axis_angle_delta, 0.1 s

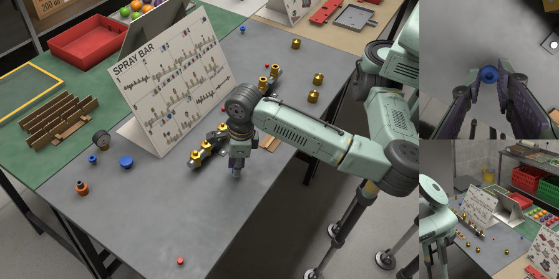R 449 396 40, 0 0 -100, 56 -83 0, 21. Base. Camera 177 935 830, 37 -55 -75, -83 -56 0

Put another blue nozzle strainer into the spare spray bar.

position: 0.0 -0.1 1.0; gripper: 1.7
